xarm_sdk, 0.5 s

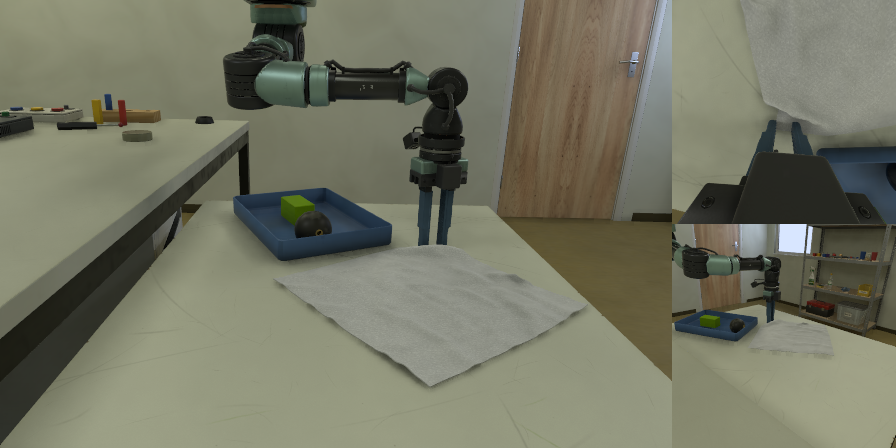R 414 279 734, 0 0 -100, 30 -95 -1, 22. Camera 1189 103 1019, -95 2 -32, 1 100 2
arm.set_servo_cartesian([413.9, 278.9, 733.6, -179.7, 0.0, 17.7])
arm.set_gripper_position(234)

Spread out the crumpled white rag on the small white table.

arm.set_servo_cartesian([413.4, 279.0, 730.5, -179.7, 0.4, 18.1])
arm.set_gripper_position(67)
